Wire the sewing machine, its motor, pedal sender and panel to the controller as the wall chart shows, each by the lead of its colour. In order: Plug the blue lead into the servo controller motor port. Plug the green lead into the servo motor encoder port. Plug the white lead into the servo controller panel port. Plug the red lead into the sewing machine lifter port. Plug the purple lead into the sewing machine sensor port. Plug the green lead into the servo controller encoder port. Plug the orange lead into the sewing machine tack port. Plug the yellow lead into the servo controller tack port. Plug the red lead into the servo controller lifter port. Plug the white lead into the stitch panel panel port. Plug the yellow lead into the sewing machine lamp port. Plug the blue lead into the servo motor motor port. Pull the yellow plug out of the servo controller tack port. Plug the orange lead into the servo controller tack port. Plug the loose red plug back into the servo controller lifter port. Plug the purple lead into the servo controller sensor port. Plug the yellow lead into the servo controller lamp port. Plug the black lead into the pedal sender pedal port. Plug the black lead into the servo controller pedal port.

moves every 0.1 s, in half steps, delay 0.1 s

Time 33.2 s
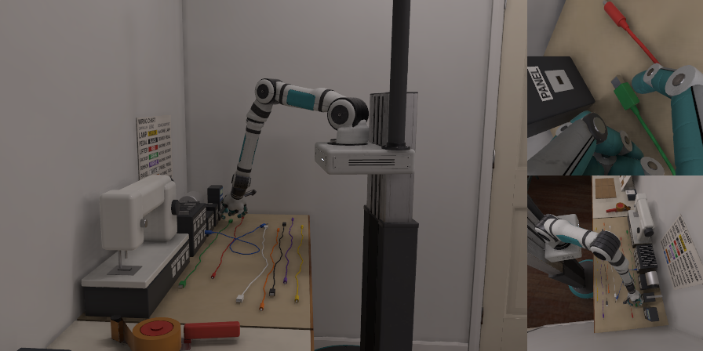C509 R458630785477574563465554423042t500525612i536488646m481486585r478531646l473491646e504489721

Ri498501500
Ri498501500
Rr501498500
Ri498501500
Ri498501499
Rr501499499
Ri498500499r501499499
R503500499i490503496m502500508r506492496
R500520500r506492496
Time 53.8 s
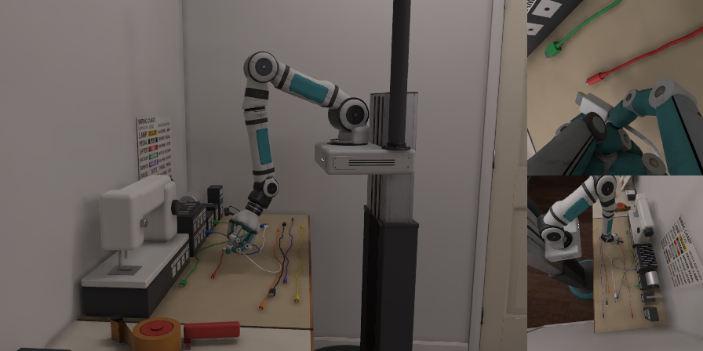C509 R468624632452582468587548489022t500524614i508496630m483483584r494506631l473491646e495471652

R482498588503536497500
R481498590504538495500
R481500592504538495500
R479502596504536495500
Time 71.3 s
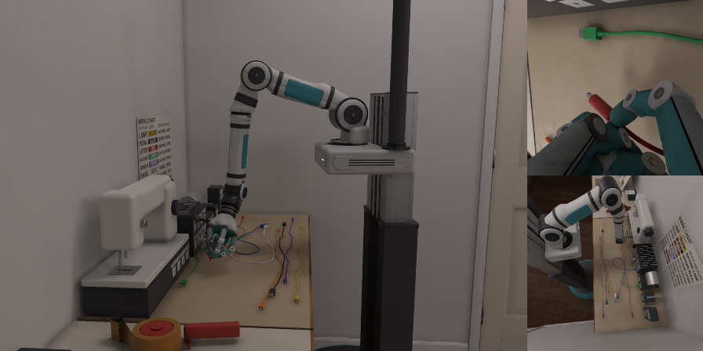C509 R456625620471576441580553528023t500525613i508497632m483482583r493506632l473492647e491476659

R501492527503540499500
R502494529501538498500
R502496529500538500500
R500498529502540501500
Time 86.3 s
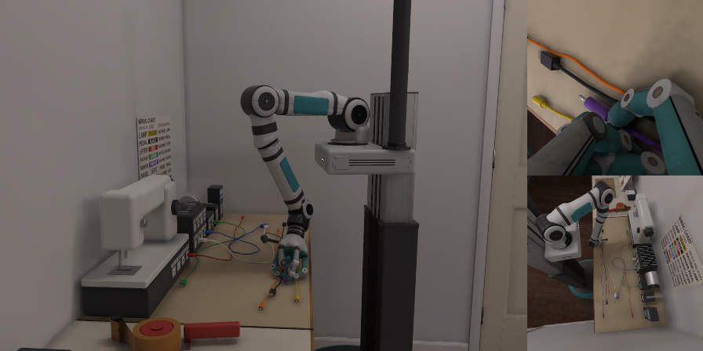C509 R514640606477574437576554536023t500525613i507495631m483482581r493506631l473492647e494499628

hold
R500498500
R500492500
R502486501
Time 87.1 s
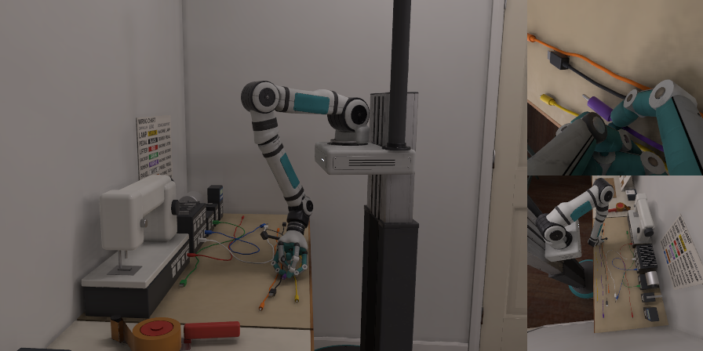C509 R515636606477574437576554536024t500525613i508497632m483481581r494508631l473492647e495495628

R502492501
hold
R502498501
R502496501m504501511
R499480502500504500500
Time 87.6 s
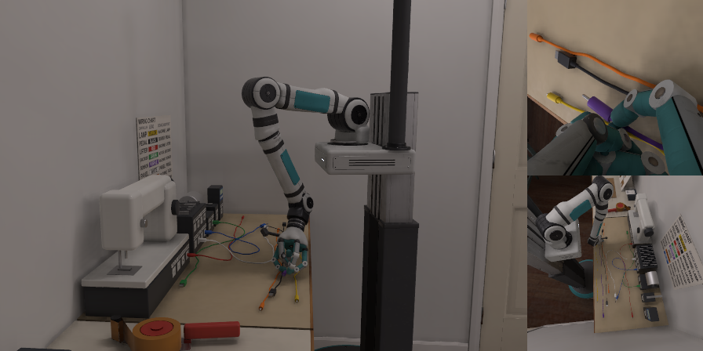C509 R515634606477574437576554536024t500525613i508497632m483482582r494508631l473492647e495493628

R491464505500510500500
R474460510502520501500
R455464517503528499500
R439472519503534499500
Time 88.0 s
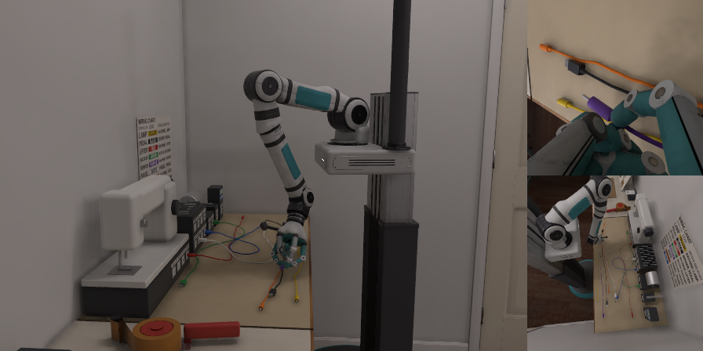C509 R510627607471575441579554529023t500524614i508497632m483481582r494508631l473492647e498484628

R432482520503536499500
R432488520503538497500
R435492519503538497500
R437494518503538497500
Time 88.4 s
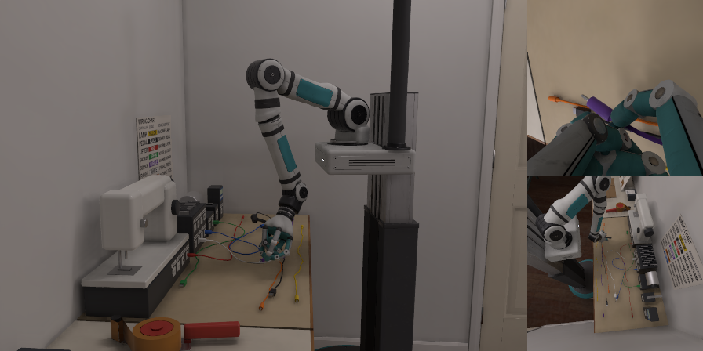C509 R496624611458577452585551507023t500525613i508497632m484482582r494508631l473492647e500477630

R439494519503538499500
R441494519503540499500
R443494518503538497500
R442496518503538497500
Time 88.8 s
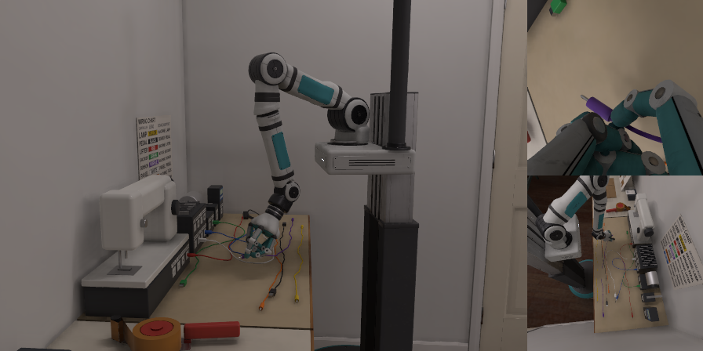C509 R482623616448578466585550484023t500524614i508497632m484481582r494508631l473492647e502473630

R443500518503538497500
R442502518502538496500
R440502517502538496500
R435504517502540496500
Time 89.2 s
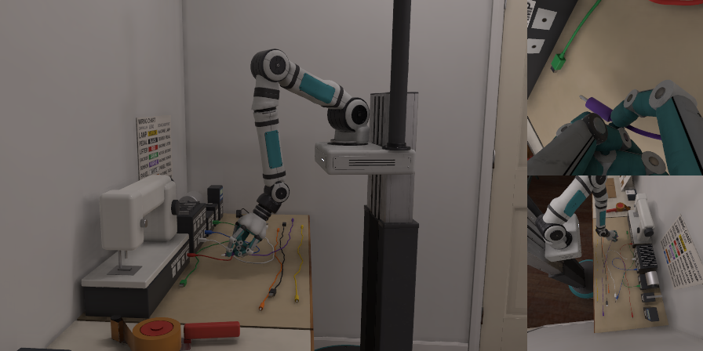C509 R469624620443580483579548462023t500524613i508497632m484482582r494508631l473492647e503472630

R434506516502538496500
R435508517502536496500
R437510518502532496500
R446514513501528498500
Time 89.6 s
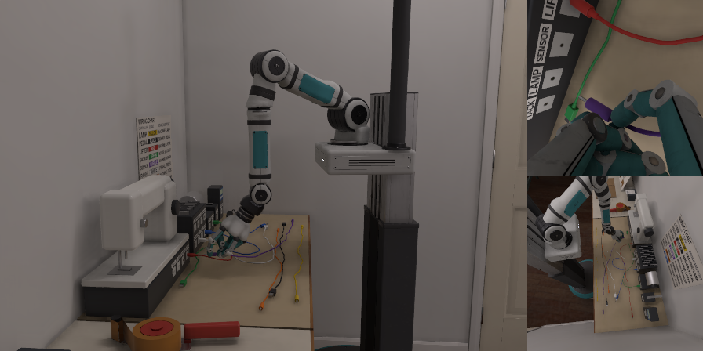C509 R457626623443582497569546444023t500524613i508497632m484482582r494508631l473492647e502473630

R457516509501522498500
R467516505501514498500
R476512505500508500500
R487506505
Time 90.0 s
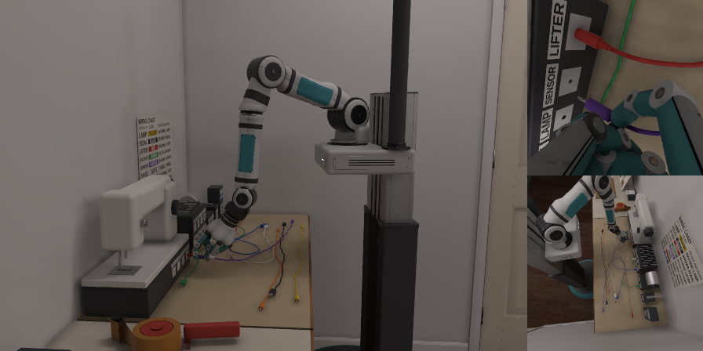C509 R446630625445583507559545433023t500524613i508497632m484482582r494508631l473492647e499478631

hold
hold
hold
R497500501501502498500
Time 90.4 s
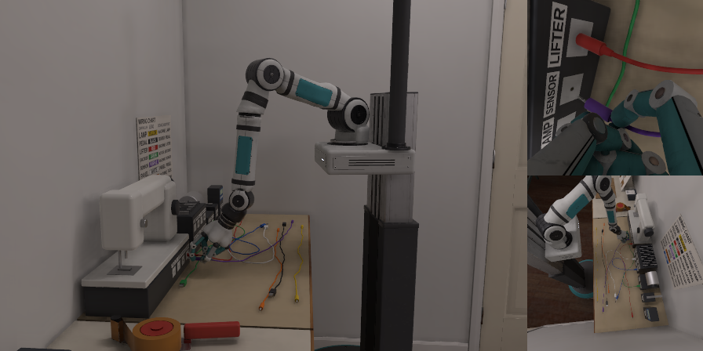C509 R445630626445583507559545433023t500524613i508497632m484482582r494508631l473492647e499479631

R493502501500504496500
R489504500501504494500
R490504502501504494500
R490500502
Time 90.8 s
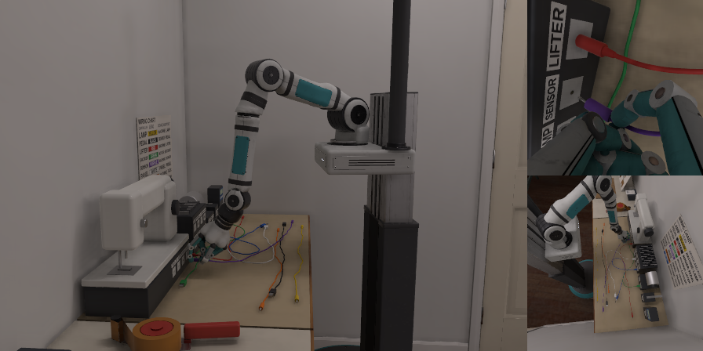C509 R442632626448585509559543431023t500524613i508497632m484482582r494508631l473492647e498480631

R492498503
R493498501
R495498502
R492496503
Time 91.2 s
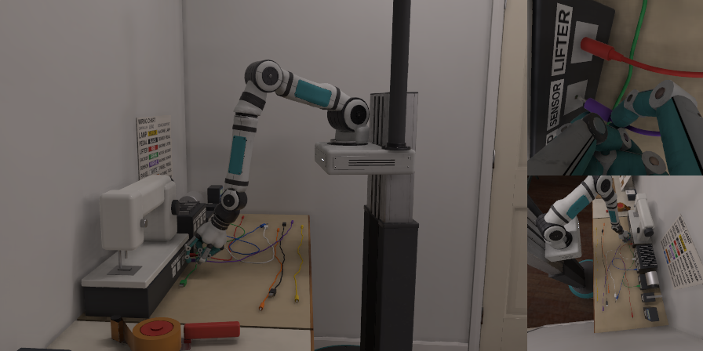C509 R441632626449585510558543431023t500524613i508497632m484482582r494508631l473492647e498480632

R491496505
R491496505
R492496503
hold
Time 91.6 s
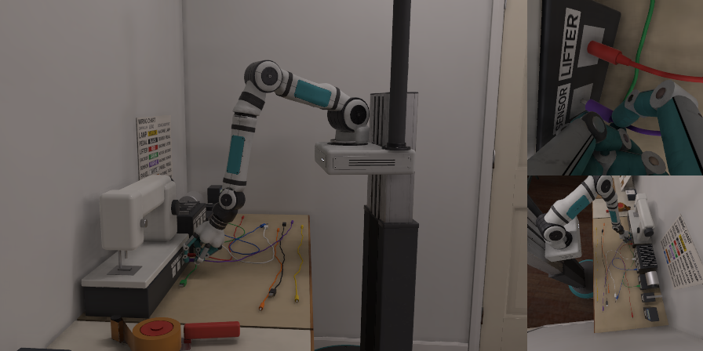C509 R439631626449585510559543431023t500524614i509498632m484481582r496509631l473492647e497480633

hold
hold
R492498503500490511500
R488498503500478520500
R489498504499474522500
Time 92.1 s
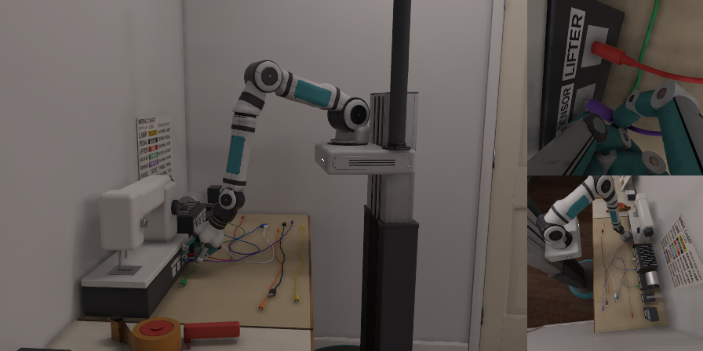C509 R438631626445583507560546434024t500524613i509499632m484482582r496510631l473492647e496481633

R488496501498472523500
R486494502498472523500
R484494502498474523500
R481494503498480519500
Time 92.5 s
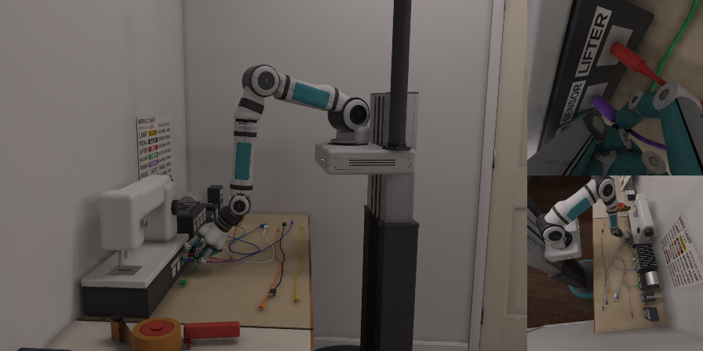C509 R437631626433574495564555447025t500524614i510502631m484481582r496511632l473492647e494485637

R479494502498486514500
R484494502499492508500
R488492503i491498495
R488496501
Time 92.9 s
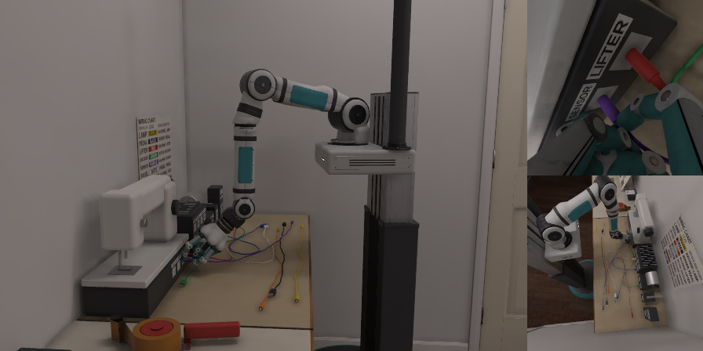C509 R435631626429569488565559452025t500524613i510503630m484482582r495512632l473492647e492486639

R487500499
hold
R489496500
R496496500
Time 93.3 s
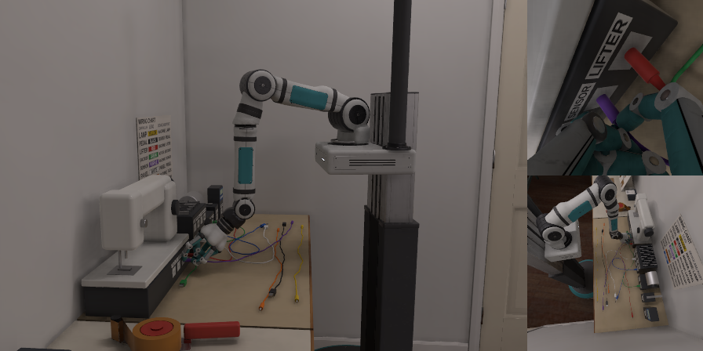C509 R435631626429569488565559452025t500524614i510502630m484482582r494511632l473492647e492487638

R501498498
R505498498
R508498497
hold
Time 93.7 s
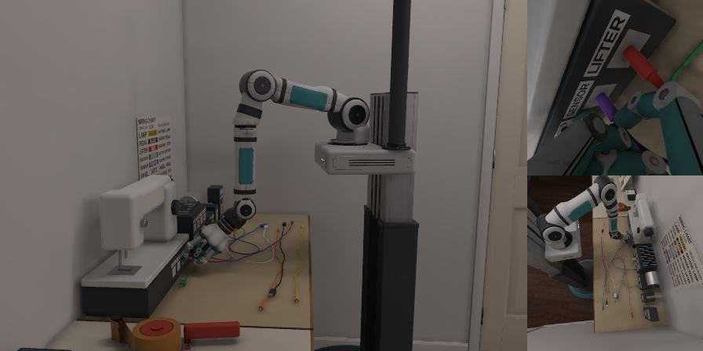C509 R436631626428568488564559452023t500524613i509500631m484482583r494509632l473492647e493487638

R504498500
hold
Ri492503494r507496494
Rm501500503
R504498502i495502496r504498497
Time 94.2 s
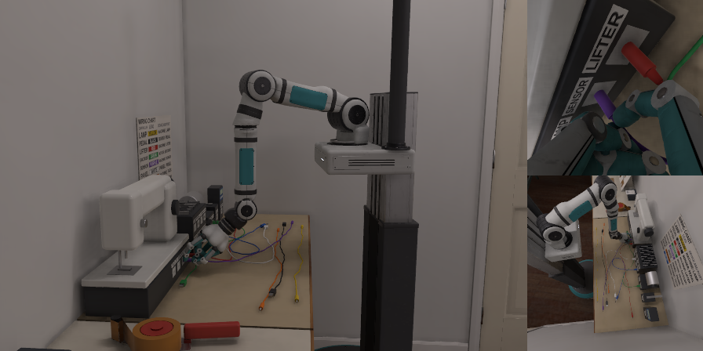C509 R437631626428568488564560452023t500524614i509498632m484482581r494508632l473492647e493487637

R506498501m501500503
R508498501m501500503
R508498501
hold
hold
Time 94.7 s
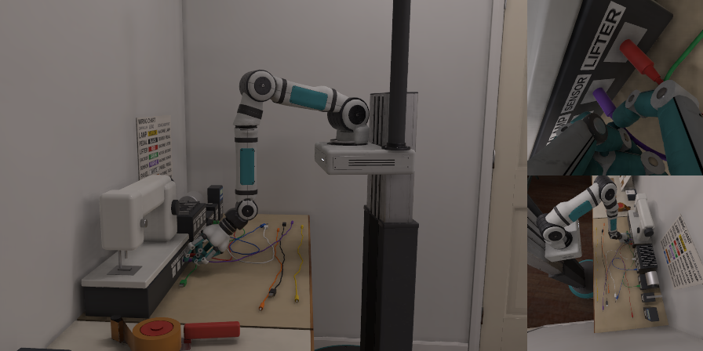C509 R437631626428568488564560452023t500525612i509498631m484482581r494507632l473492647e493487637

R504498502
hold
Ri502499502m501500503r499502502
Ri501500500r499501500
Ri501499500m501500503
Ri502498502r499502502
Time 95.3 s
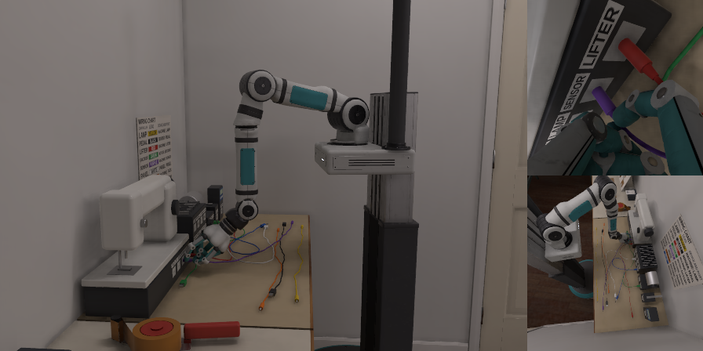C509 R438631626428568488564560452024t500525613i509498632m484482580r493508632l473492647e493487637

Ri502498502r499503502
Ri502499502
Ri502499502r499502502
Ri502499502r499502502
Ri502499502r499502502
Ri502499502r499502502
Ri503499502m501500503r499502502
Rr499502502
Ri503499502r498502502
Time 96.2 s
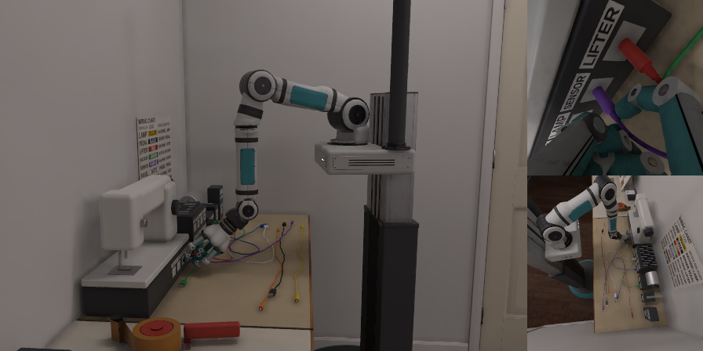C509 R438631626428568488564560452027t500525612i515495636m484482579r490513637l473492647e493487637

R504494502i516495507m504501513r490514507
R515484500500496500500i516495507r490514507
R530470496500490500500i517495507m503501513r490514507
R547458488501482498500i512496505r494509504
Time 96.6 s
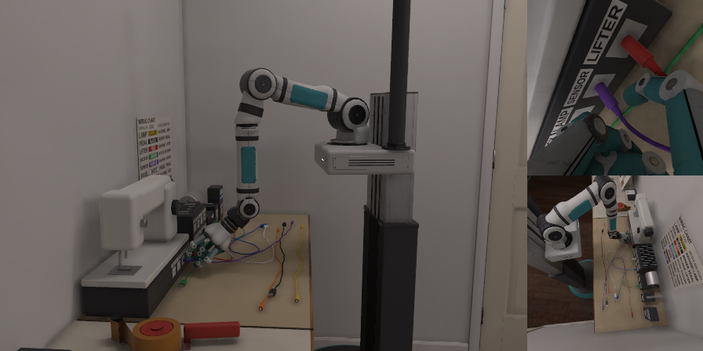C509 R440629625428568487565560453037t500525613i527491643m484482581r482525643l473492647e493486637

R555448474500476496500
R553448456500470496500
R539454438500464496500
R506472428502462495500
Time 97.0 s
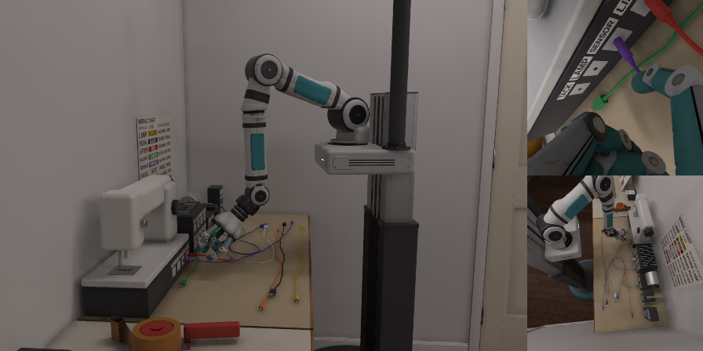C509 R451618615435571472576558470042t500525613i536488647m484482581r478531646l473492647e499472636

R475492429502462495500
R449514442500464496500
R439530460500468496500m504501511
R446538478502474496500
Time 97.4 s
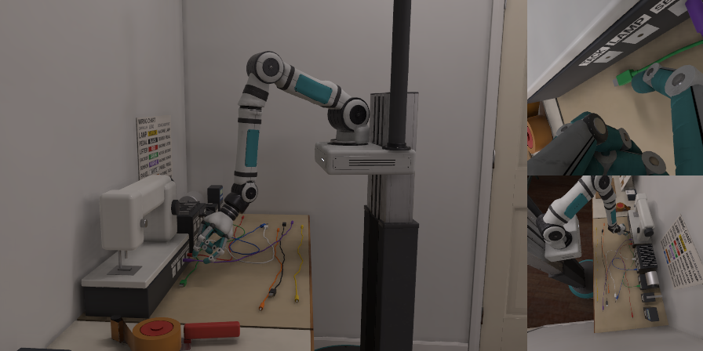C509 R442621602447573458583555491042t500525613i536488647m484482582r478531646l473492647e497475638

R461540489501480498500
R478536499501488498500
R491526500500494500500
R497512501500496500500
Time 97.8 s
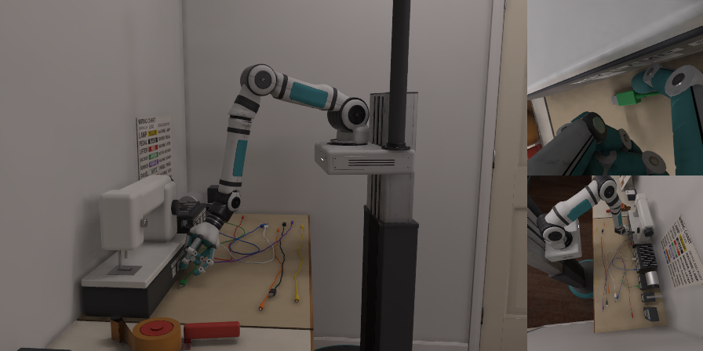C509 R437628600452574453584554500042t500524614i536488647m484482581r478531646l473492647e493484639

R501504503
hold
hold
R506490492498498499500m501500502
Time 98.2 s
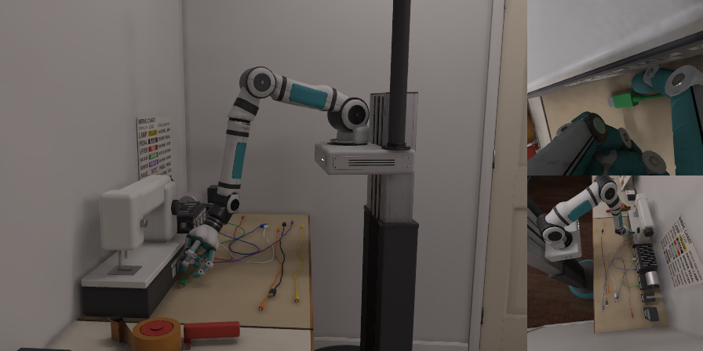C509 R437629601453574453584554501042t500524613i536488647m484482582r478531646l473492647e493484640

R511482481495496496500
R513478475494496495500
R512484477495496496500m500500502
R507500485
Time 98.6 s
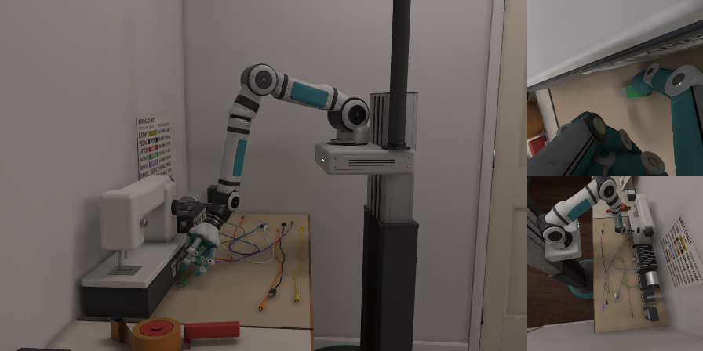C509 R439626596456574449586552501042t500525612i536488647m484482580r478531646l473492647e494482639

R500518496m500500502
R497528503498500499500m500500502
R496528505
R497520503
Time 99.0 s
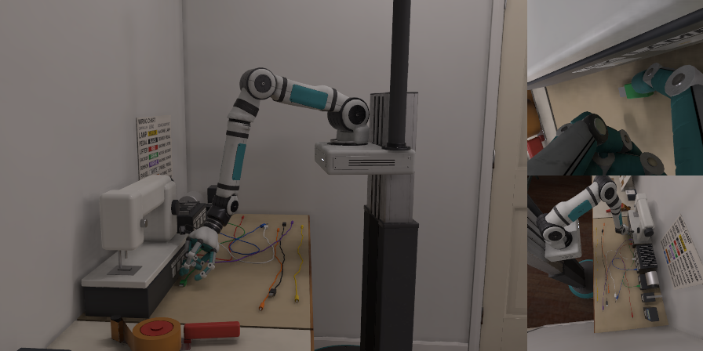C509 R438631595457574448586551502043t500525611i536488647m484482579r478531646l473492647e492487638

R499516502
R502512501
R504510502
R508506501
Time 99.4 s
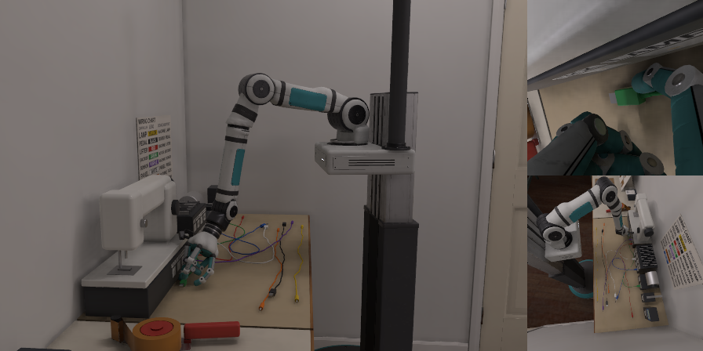C509 R438635595457574448586551502043t500526611i536488647m484482579r478531646l473492647e492490638

R513500501
R517498501m500500502
R516498498
R516498498m500500502
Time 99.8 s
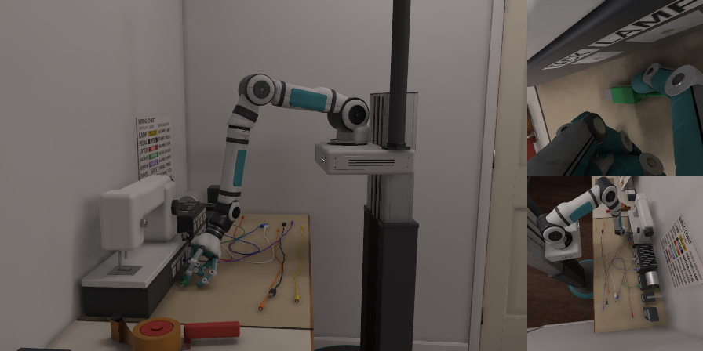C509 R441635595457574448586551502043t500526611i536488647m484482579r478531646l473492647e492490637

R517498501
R518498504
R514496502
R508490501
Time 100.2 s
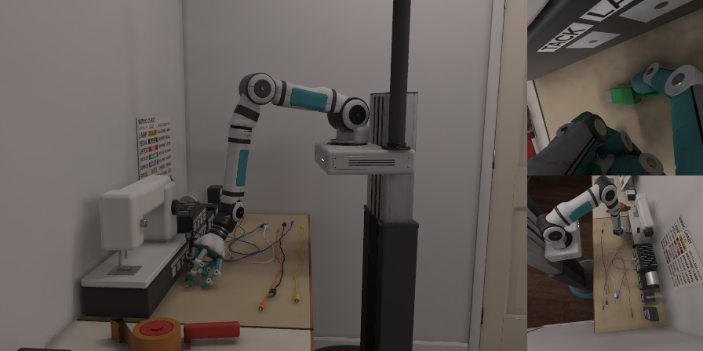C509 R444635595457574448586551502043t500526611i536488647m483482579r478531646l473492647e493489636

R501482503
R492480512504502502500
R486482522505504504500
R486484527504506506500m500500502
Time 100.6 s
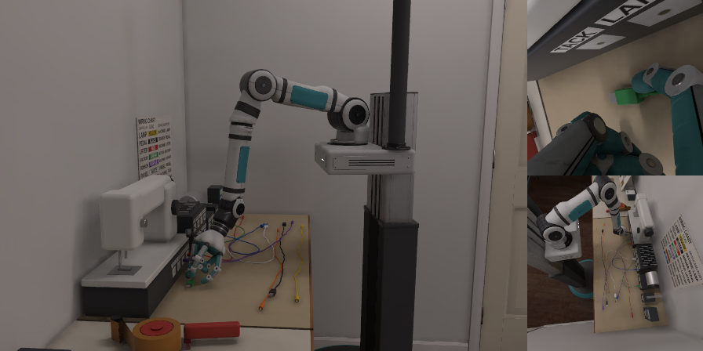C509 R442632597455574450585552501043t500526611i536488647m483482578r478531646l473492647e493486637

R488486527505506504500
R493490516503504503500
R498494505
hold
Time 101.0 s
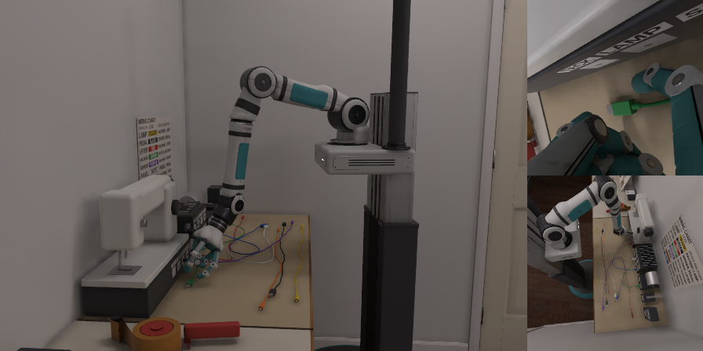C509 R440630600452574453584554500043t500526610i536488647m483482578r478531646l473492647e493484638

hold
R497496501m504501515
R494496499
hold
hold
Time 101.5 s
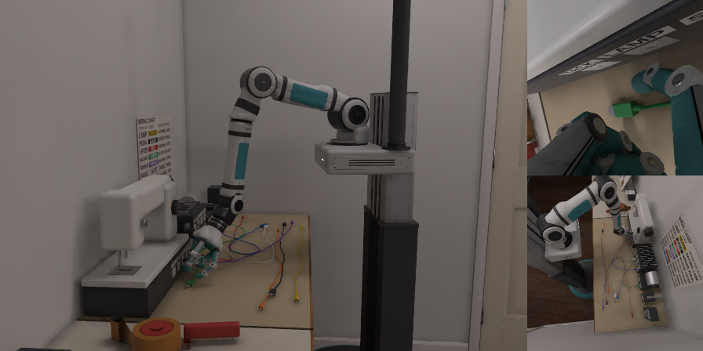C509 R439630600452574453584554500043t500525613i536488647m484481580r478531646l473492647e493484638

hold
hold
Rl490496500
Rl487495502
Rl487495502
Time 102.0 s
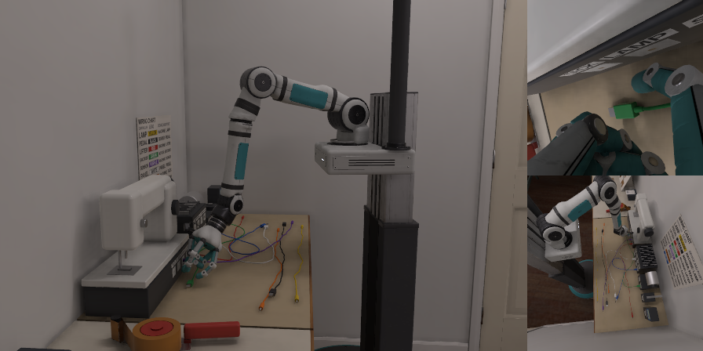C509 R439630600452574453584554500043t500525612i536488647m483482581r478531646l469490647e493484638

Rl486495501
Rl487496500
Rl487496499
Rl487496499
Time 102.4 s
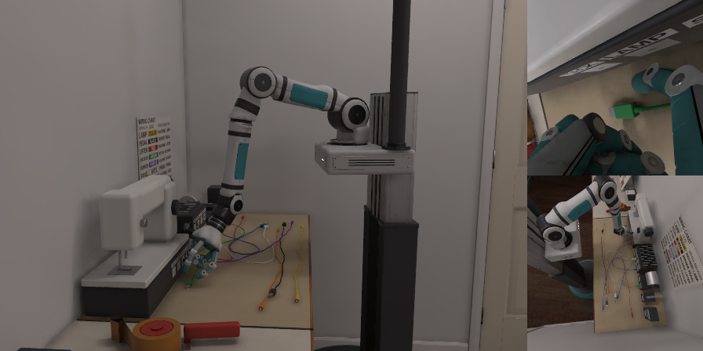C509 R439630600452574453584554500043t500525613i536488647m483481581r478531646l453484648e493484638

Rl489497499
hold
Rl496499499
hold
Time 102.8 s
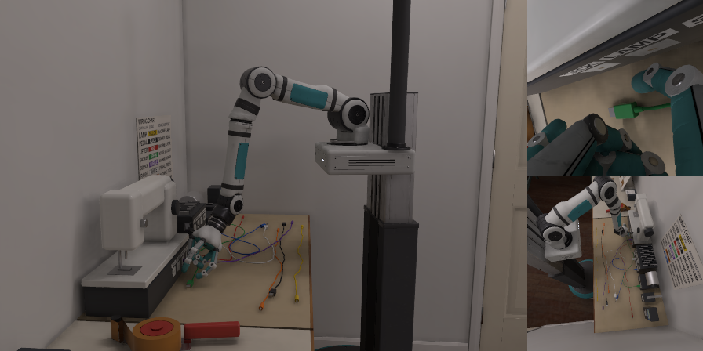C509 R439630600452574453584554500043t500525612i536488647m484482582r478531646l440481647e493484638

hold
R502498501500498500500m501500502
hold
Rm501500502
Rm500500502
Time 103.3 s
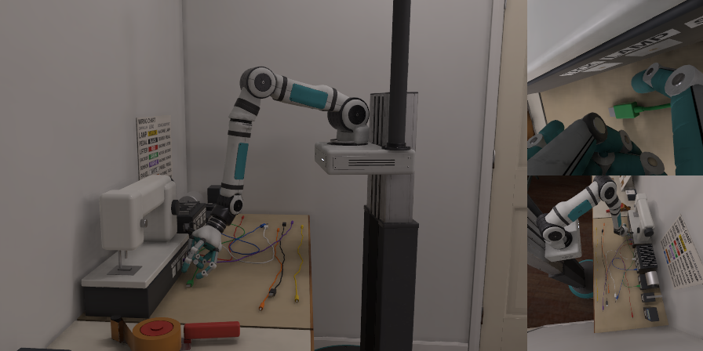C509 R439630600452574453584554501043t500525612i536488647m483481578r478531646l440481647e493484639

Rm500500502
Rm500500502
Ri499501500m500500502r500499500l502500500
Rm500500502l501500500
Ri498501499r501498499
hold
Ri498501500
Ri498501500r501499500
Rr501499500
Ri498500499r501498499l501500500
hold
Ri498500499r501498499
Ri498501499r501499499
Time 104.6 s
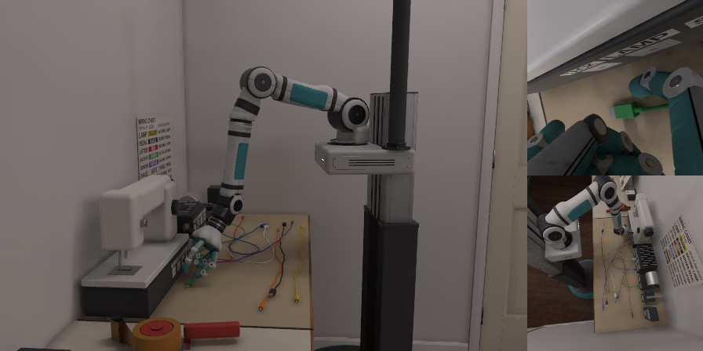C509 R439630600452574453584554501041t500526611i531490645m483482577r480527645l441481647e493484639

Rr501499499
hold
R502502501i490503496m502500509r506492496l507502501
R502522501m502500509r506492496
R504542502i490503496m502500510r506492496l507502502
R504540502i491503495m503500509r506492495l507503501
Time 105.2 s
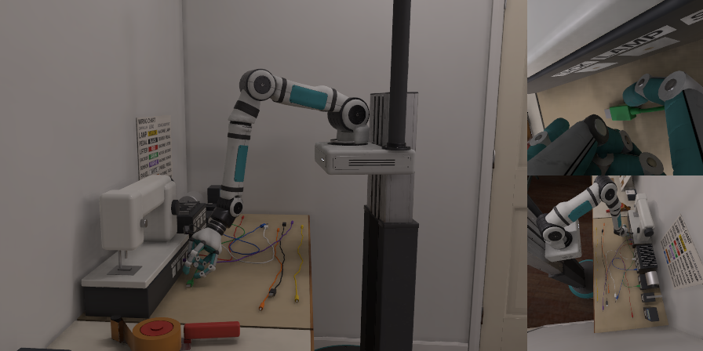C509 R439635600453574453584554501034t500526611i522493641m483481580r486520640l447482648e492489638

R502524501i491503495r506492495l507503501
R500514500i491503494m503500509r506493494l508503500
R504512502i491503494r505493494l508503500
R502508501i492503494r505493494l508503500
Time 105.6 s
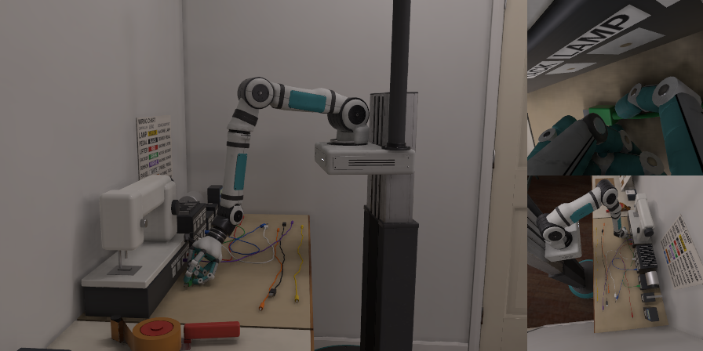C509 R439639600453574453584554501028t500525612i513496636m483481580r492512635l454485648e491493638

R499504502i492503494r505493494l508502500
Ri492503493r505493493l508502499
R501500503i493503493l508502499
Rr506494494l508503499
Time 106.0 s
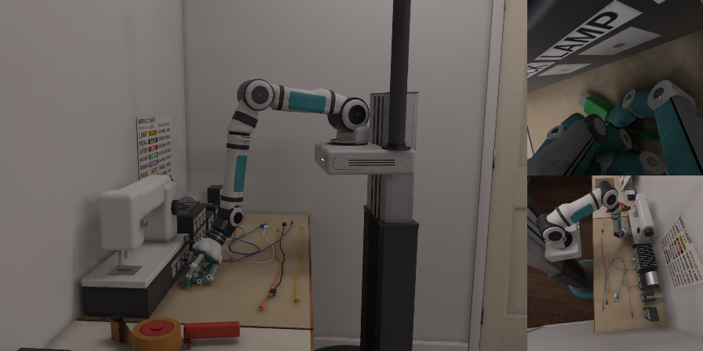C509 R439640600452574453584554501024t500525612i507496631m483481580r493507631l465488648e491494638

Ri494504494r506495494l508503499
R502494501
R502488501
R502482501l505501498
